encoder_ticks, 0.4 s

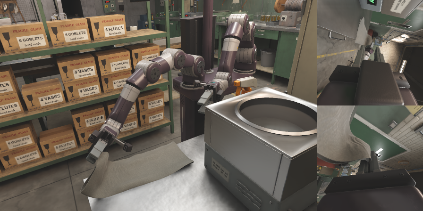R joints 72 66 18 53 -46 -67 81, 412 -794 942, 86 -49 16, 21 62 76, 7. L joints -60 31 27 91 -3 -49 91, 366 -359 964, 46 -87 -18, 8 -16 98, 30. Torso joints 606. Camera 968 -829 1351, -81 38 -44, 46 89 -7
2867,2795,2249,2647,1523,1282,2966,7,1365,2405,2357,3078,2017,1490,3088,30,606

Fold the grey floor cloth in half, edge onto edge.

2861,2733,2294,2685,1479,1215,2783,5,1365,2405,2357,3078,2017,1490,3088,30,606
